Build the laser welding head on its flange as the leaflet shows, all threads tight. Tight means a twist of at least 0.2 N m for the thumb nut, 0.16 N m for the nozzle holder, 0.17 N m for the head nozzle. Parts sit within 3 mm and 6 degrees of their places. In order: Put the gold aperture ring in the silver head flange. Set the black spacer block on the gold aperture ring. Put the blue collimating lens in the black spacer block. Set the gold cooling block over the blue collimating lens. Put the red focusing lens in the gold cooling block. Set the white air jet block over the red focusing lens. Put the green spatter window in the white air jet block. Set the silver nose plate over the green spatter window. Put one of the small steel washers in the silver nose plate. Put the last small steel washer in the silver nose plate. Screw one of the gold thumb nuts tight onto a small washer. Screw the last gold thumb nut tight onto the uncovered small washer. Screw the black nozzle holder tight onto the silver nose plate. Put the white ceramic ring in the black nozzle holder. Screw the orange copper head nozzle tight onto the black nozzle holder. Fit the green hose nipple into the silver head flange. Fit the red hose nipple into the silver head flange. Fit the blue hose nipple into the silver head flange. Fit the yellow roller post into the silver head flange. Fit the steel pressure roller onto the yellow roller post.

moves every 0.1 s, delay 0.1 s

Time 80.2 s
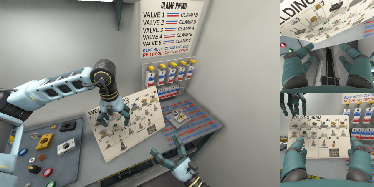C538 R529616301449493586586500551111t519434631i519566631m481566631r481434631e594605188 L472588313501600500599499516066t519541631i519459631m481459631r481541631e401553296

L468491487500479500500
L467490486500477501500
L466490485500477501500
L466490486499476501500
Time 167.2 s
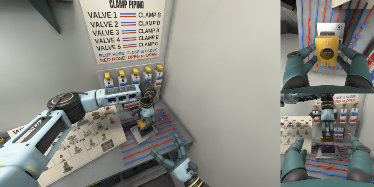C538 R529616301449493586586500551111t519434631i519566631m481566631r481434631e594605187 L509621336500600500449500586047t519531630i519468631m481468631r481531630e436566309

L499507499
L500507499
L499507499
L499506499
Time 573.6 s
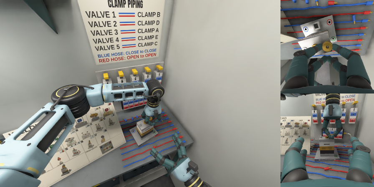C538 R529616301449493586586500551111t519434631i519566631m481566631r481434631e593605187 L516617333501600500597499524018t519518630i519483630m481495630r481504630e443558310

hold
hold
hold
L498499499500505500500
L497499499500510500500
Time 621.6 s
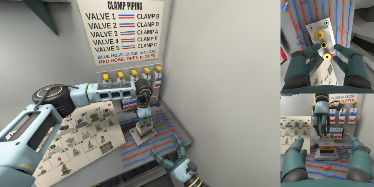C538 R529618301449493586586500551111t519434631i519566631m481566631r481434631e593605187 L504615332502600498552497415031t519524631i519476631m481476631r481524631e431557309

L491500506500428501500
L490499505500428501500
L488499503500427501500e492497498
Re500502500 L488499500500427501500
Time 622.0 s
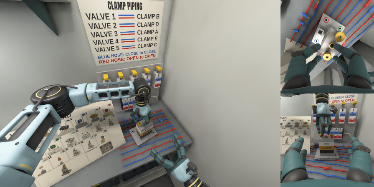C538 R529617301449493586586500551111t519434631i519566631m481566631r481434631e593605187 L502615334502600499594498467031t519524631i519476631m481476631r481524631e429557308

L488499498500428500500e490496498
L488500496500428500500
L489499494500428500500
L491500491499428501500
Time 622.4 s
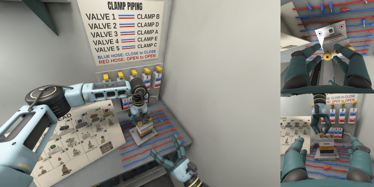C538 R529618301449493586586500551111t519434631i519566631m481566631r481434631e593605187 L498616334502600501590498543031t519524631i519476631m481476631r481524631e425557308

L492499490499428501500
L494499490499428501500
L496500489500428500500e495497498
Re501504500 L498500489500427500500
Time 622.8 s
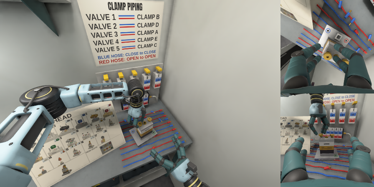C538 R529618301449493586586500551111t519434631i519566631m481566631r481434631e593605188 L496616331500600501534499594031t519524631i519476631m481476631r481524631e423557307

L500501488500427500500e499497500
Re501507500 L502503488499428500500
L505503489500428500500e504498501
L506505489500429500500
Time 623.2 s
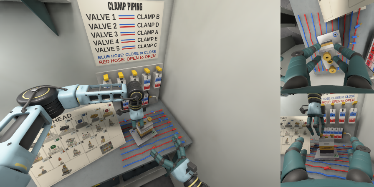C538 R529617301449493586586500551111t519434631i519566631m481566631r481434631e593605187 L496616328500600501449499586031t519524631i519476631m481476631r481524631e423556307

L507504491500435500500
L506503493500443500500
L505503496500455500500
L504502497500466500500
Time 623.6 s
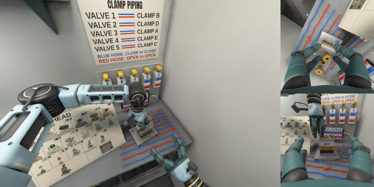C538 R529616301449493586586500551111t519434631i519566631m481566631r481434631e593605187 L498616326499600501410499543031t519524631i519476631m481476631r481524631e424555307

L502501498500478500500
hold
hold
hold
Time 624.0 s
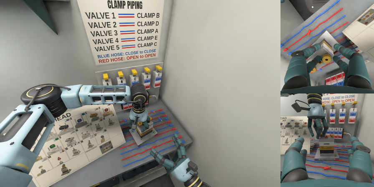C538 R529616301449493586586500551111t519434631i519566631m481566631r481434631e593605187 L499617325498600500402498520031t519524631i519476631m481476631r481524631e425556308

hold
hold
L501500500
L502499500t500496500i500506499m500506499r500495500
hold
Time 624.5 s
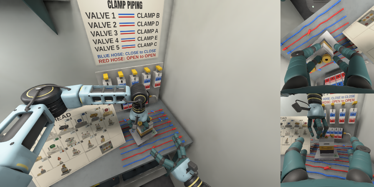C538 R529616301449493586586500551111t519434631i519566631m481566631r481434631e594605187 L499617326499600500402498520027t519522631i519479631m481478631r481522631e425556308

Lt500496500i500506500m500505500
Lt500496500i500505500m500504500r500495500
Lt500496500i500504500m500499500r500501500
Lt500496500i500505500m500499500r500501500
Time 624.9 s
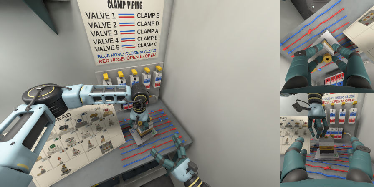C538 R529616301449493586586500551111t519434631i519566631m481566631r481434631e594605187 L499617326499600500402498520016t519517631i519484631m481480631r481521631e426556308

Lt500496500i500505500
Lt500496500i500504500
Lt500496500i500505500r500499500
Lt500496500i500505500
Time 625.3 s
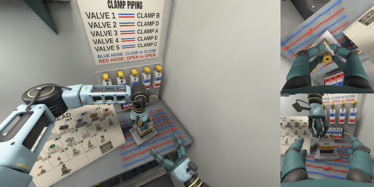C538 R529616301449493586586500551111t519434631i519566631m481566631r481434631e593605187 L499617326499600500402498520008t519513631i519489631m481479631r481521631e426556308

Lt500496500
Lt500496500i500505500
Lt500496500i500504500
Lt500496500
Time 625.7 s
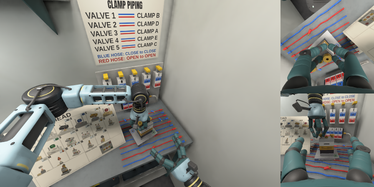C538 R529616301449493586586500551111t519434631i519566631m481566631r481434631e593605187 L499617326499600500402498520000t519508631i519494631m481479631r481521631e426556308

Lt500499500i500501500m500501500r500498500
Lt500497498i500506497m500507498r500493498
Lt500494497i500511494m500512496r500488496
Lt500492495i500515492m500515494r500484494
Lt500492496m500514495
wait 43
L499499499500504500500
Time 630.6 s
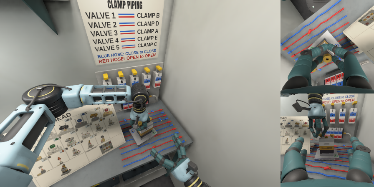C538 R529616301449493586586500551111t519434631i519566631m481566631r481434631e593605187 L499617326499600500402498520000t519507630i519495630m481482630r481519631e426556308

L498499500500509500500
L497499500500516500500
L496499501500523500500
L495499501500530500500
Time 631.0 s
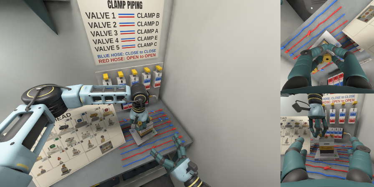C538 R529616301449493586586500551111t519434631i519566631m481566631r481434631e593605187 L499617326499600500407499537000t519507630i519495630m481482630r481518631e425556308

L495499502500536500500
L495499503500539500500
L495499504500541500500
L495499504500542500500
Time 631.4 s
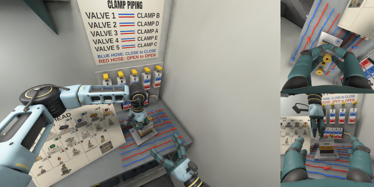C538 R529616301449493586586500551111t519434631i519566631m481566631r481434631e594605187 L498617327499600500426499567000t519507630i519495630m481482630r481518631e424556307

L495499504500542500500e498497499
L496499505500542500500
L497499505500542500500
L498499506500543500500
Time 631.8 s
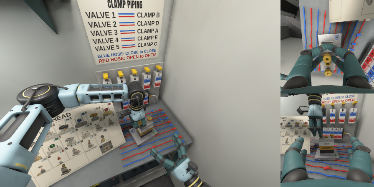C538 R529616301449493586586500551111t519434631i519566631m481566631r481434631e594605187 L496616329499600501463499593000t519507630i519495630m481482631r481518631e423555307

L499499506500543500500
L499499507501542500500
L500499507501542500500m500514495
L501499507501542500500
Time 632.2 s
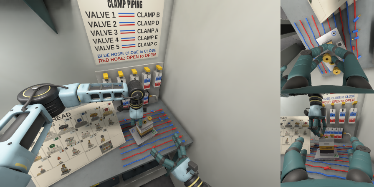C538 R529616301449493586586500551111t519434631i519566631m481566631r481434631e594605187 L496616331499600501509499600000t519507630i519495630m481481631r481517631e424555307

L502499507500542500500
L502499506500542500500r500487495
L503500506500542500500
L504500505500542500500e505497501
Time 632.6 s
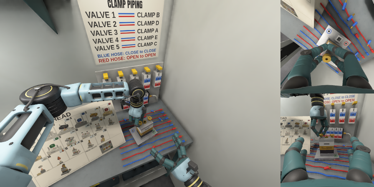C538 R529616301449493586586500551111t519434631i519566631m481566631r481434631e594605187 L497616333500600501552500586000t519507630i519495630m481481631r481517630e425556308

Re500497501 L504500505500542500500
L505499504500542500500
L505500504500542500500
L505500503500542499500
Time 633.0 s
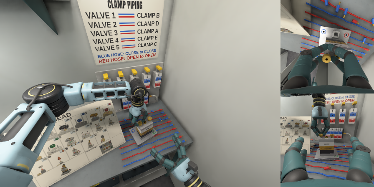C538 R529617301449493586586500551111t519434631i519566631m481566631r481434631e594605188 L498617334500600500584500554000t519507630i519495630m481481631r481517630e427555308

L506500502500542499500
L506499502501542499500
L506499501501542500500
L507499500501543500500
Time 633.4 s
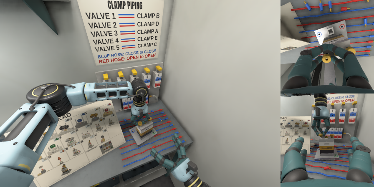C538 R529617301449493586586500551111t519434631i519566631m481566631r481434631e594605188 L500617335500600501599499511000t519507630i519495630m481481631r481517630e429556309

L507499499500543500500
L507499499500542500500
L506499498500542500500
L506499497500542500500
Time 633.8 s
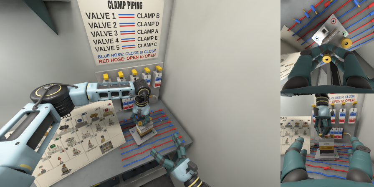C538 R529617301449493586586500551111t519434631i519566631m481566631r481434631e594605188 L503617334500600500592500461000t519507630i519495630m481481631r481517630e431556309

L506499497500542500500
L506499496500542500500
L505499496500542499500
L504499494500543499500
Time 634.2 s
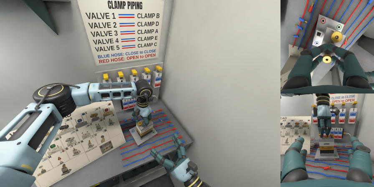C538 R529617301449493586586500551111t519434631i519566631m481566631r481434631e594605188 L504617333500600500570500428000t519507630i519495630m481482631r481518631e432556309

L504499494500543500500
L503499493500543500500
L502499493500542500500
L501499493499542500500
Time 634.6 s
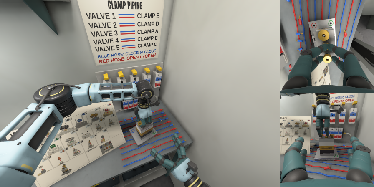C538 R529617301449493586586500551111t519434631i519566631m481566631r481434631e594605188 L505617331500600500530500405000t519507630i519495630m481482631r481518631e432556309

L500499493499542500500
L500499493500542500500
L499499492500543500500
L498499492500543500500
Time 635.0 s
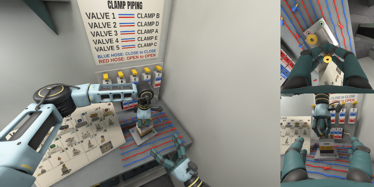C538 R529617301449493586586500551111t519434631i519566631m481566631r481434631e594605188 L505617329500600500485500401000t519507630i519495630m481483630r481519631e432557309

L497500493500543501500
L497500493500542501500
L496500493500542501500
L496499494500538500500
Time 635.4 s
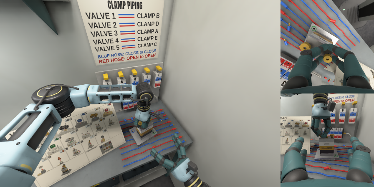C538 R529617301449493586586500551111t519434631i519566631m481566631r481434631e594605188 L504617328500600500443499418000t519507630i519495630m481483630r481519631e431557309

L496499495500533500500
L496499496500527500500
L497499497500520500500
L498499498500513500500
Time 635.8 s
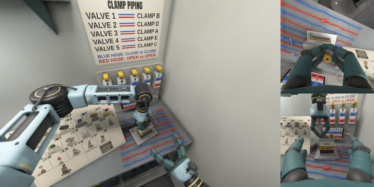C538 R529617301449493586586500551111t519434631i519566631m481566631r481434631e594605188 L503617326500600500419500442000t519507630i519495630m481483630r481519631e429557309

hold
hold
hold
hold
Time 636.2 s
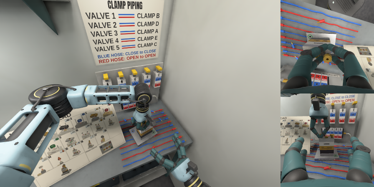C538 R529617301449493586586500551111t519434631i519566631m481566631r481434631e594605188 L503617326500600500417499445000t519507630i519495630m481483630r481519631e429557309

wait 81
Lt500494497i500512494m500512496r500486495
L500498499t500501499i500503497m500507497r500491497
L500495499t500511501i500489500m500498500r500500499
L500493500500499500500t500516501i500481501m500494500r500504500
L501491500500493500500m500494500r500504500
L501492500500485500500r500504501e503493501
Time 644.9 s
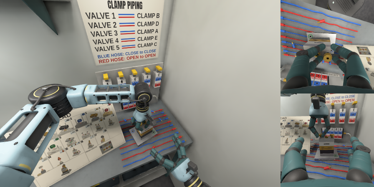C538 R529617301449493586586500551111t519434631i519566631m481566631r481434631e594605187 L503615326500600500418499443023t519521631i519482631m481478631r481522631e429556308

Re500500500 L502495501500473500500r500502500
L503497503500462500500e506496501
L504500506500449500500
L504499508500439500500
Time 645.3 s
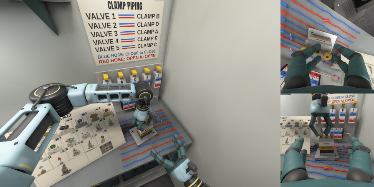C538 R529617301449493586586500551111t519434631i519566631m481566631r481434631e593605187 L504614327500600499443499418030t519523631i519477631m481476631r481524631e430555309

L503499510500432500500
L502500510501429500500
L499500510501427500500
L496500510501427500500
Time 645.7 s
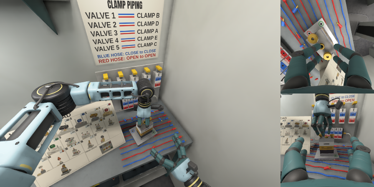C538 R529616301449493586586500551111t519434631i519566631m481566631r481434631e593605187 L505614330500600499514499401031t519523631i519477631m481476631r481524631e432555309

L494499509501427499500
L492499508501427499500
L490499507501427499500e494497499
L489499505500427500500
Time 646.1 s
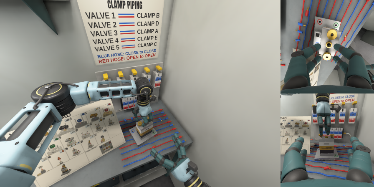C538 R529616301449493586586500551111t519434631i519566631m481566631r481434631e593605187 L503614333501600500580499440031t519523631i519477631m481476631r481524631e431555309

L489499503500427500500
L488499501500427500500
L488500499500427500500
L488500496500427500500
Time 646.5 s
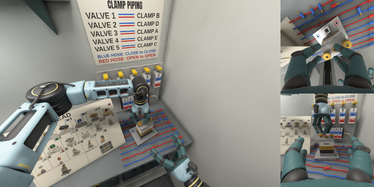C538 R529617301449493586586500551111t519434631i519566631m481566631r481434631e593605187 L500614334501600501599499514031t519523631i519477631m481476631r481524631e428554308

L489500494500427500500
L490500492500427500500
L492500490500427500500e492496498
Re500500501 L494500489500427500500
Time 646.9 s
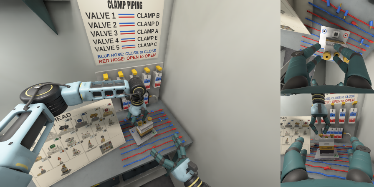C538 R529617301449493586586500551111t519434631i519566631m481566631r481434631e594605187 L497614333500600501559499580031t519523631i519477631m481476631r481524631e424555307

L496499488500427500500
L498500487500427500500e497498499
L500501488500427500500
L503503488500428500500
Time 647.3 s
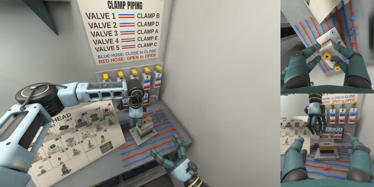C538 R529617301449493586586500551111t519434631i519566631m481566631r481434631e594605187 L496615329499600502475498597031t519523631i519477631m481476631r481524631e423554307

L505505489500427500500
L507505490500428500500
L507504492500434499500
L507503494500443499500e506499502
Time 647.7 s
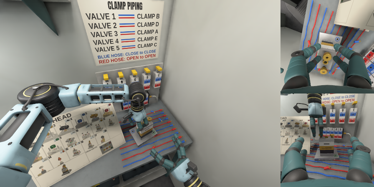C538 R529617301449493586586500551111t519434631i519566631m481566631r481434631e593605188 L498617327498600501420498561031t519523631i519477631m481476631r481524631e424555307

Re500502500 L506502495500455499500
L504502497500466500500e505498501
L502501498500478500500
hold
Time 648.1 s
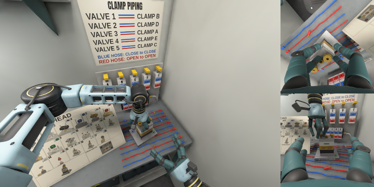C538 R529616301449493586586500551111t519434631i519566631m481566631r481434631e593605187 L499616326499600500402498520031t519523631i519477631m481476631r481524631e426554308

hold
hold
hold
hold
Lt500496500i500505500m500504500r500495500
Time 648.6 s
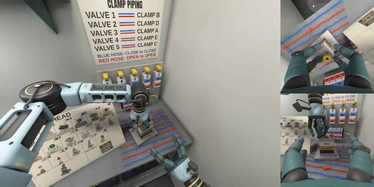C538 R529616301449493586586500551111t519434631i519566631m481566631r481434631e594605187 L499616326499600500402499518031t519523631i519477631m481476631r481524631e426553308

L499500499
Lt500496500i500505500
Lt500496500i500505500m500504500r500495500
Lt500496500i500505500m500504500
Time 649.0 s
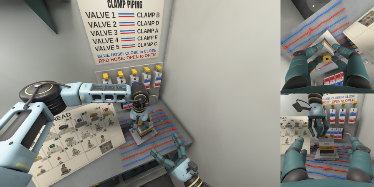C538 R529616301449493586586500551111t519434631i519566631m481566631r481434631e594605187 L499616326499600500402499518021t519519631i519482631m481480631r481520631e426553308

Lt500496500i500505500m500499500r500501500
Lt500496500i500505500r500501500
Lt500496500i500505500m500499500
Lt500496500i500505500
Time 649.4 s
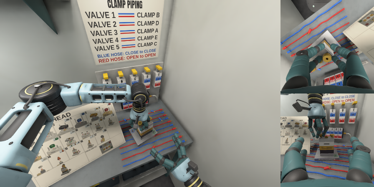C538 R529616301449493586586500551111t519434631i519566631m481566631r481434631e594605187 L499616326499600500402499518010t519514631i519488631m481479631r481520631e426553308

Lt500496500i500505500
Lt500496500i500505500
Lt500496500i500505500
Lt500496500i500504500
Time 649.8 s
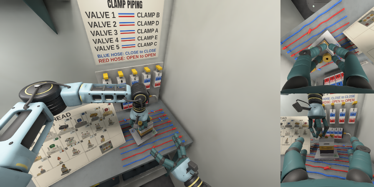C538 R529616301449493586586500551111t519434631i519566631m481566631r481434631e594605187 L499616326499600500402499518000t519509631i519493631m481479631r481520631e426553308

Lt500495500
Lt500498499i500504498m500504499r500495499
Lt500495497i500510495m500510497r500489497
Lt500497500i500502499m500505500r500497500
Lt500497499i500505498m500503499r500496499
Lt500493497i500510495m500508497r500491496
Lt500490495i500516492m500514495r500485494
Li500516492
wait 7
L499499499500504500500
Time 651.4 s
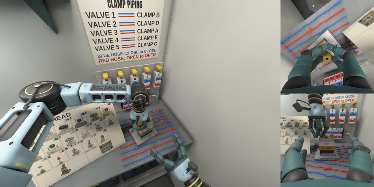C538 R529616301449493586586500551111t519434631i519566631m481566631r481434631e594605187 L499616326499600500402499518000t519506631i519495631m481481631r481518631e426553308

L499499500500509500500
L497500500500516500500
L496500500500523500500
L495500501500530500500
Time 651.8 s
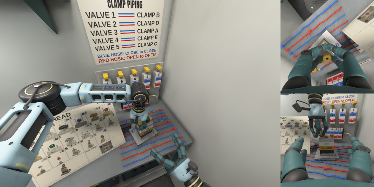C538 R529616301449493586586500551111t519434631i519566631m481566631r481434631e594605187 L499616326499600500405499531000t519506631i519495631m481481631r481518631e425553307

L495500502500536500500
L494499503500540500500
L494499504500542500500
L494499504500543500500
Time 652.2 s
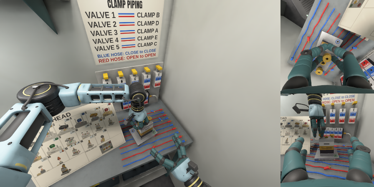C538 R529616301449493586586500551111t519434631i519566631m481566631r481434631e593605187 L497616327499600501425499566000t519506631i519495631m481481631r481518631e424554307

L495500505500543500500
L496500505500543500500
L497499505500542500500
L497499505500542500500e501497500
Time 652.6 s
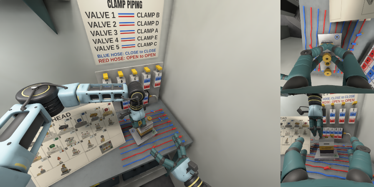C538 R529616301449493586586500551111t519434631i519566631m481566631r481434631e593605187 L496616329499600500463499593000t519506631i519495631m481481631r481518630e423554307

Re500497501 L498500506501542500500
L499499506501543500500
L500499506501543500500
L500499506500543500500
